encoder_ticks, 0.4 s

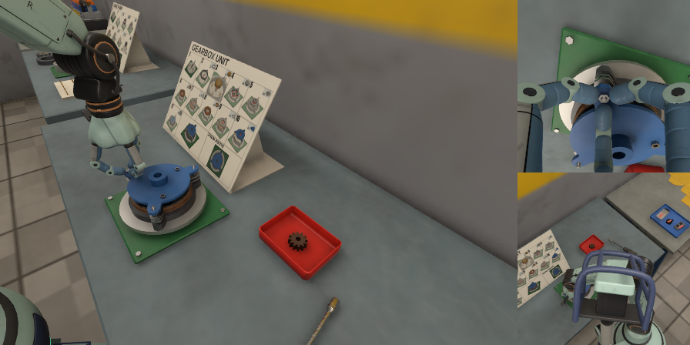R joints -46 3 125 -11 45 48, 237 255 83, 0 0 -100, 99 10 0, 14, tips 0 -15 133, 13 8 132, -13 7 133. Torso joints 198. Base. Camera 350 -281 465, 28 73 -62, 94 -33 3
1520,2080,3470,1923,2565,2592,14,0,-15,133,13,8,132,-13,7,133,198,0,0,2048

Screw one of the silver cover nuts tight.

1519,2081,3466,1924,2570,2664,2,0,-8,133,8,4,132,-6,4,133,198,0,0,2048
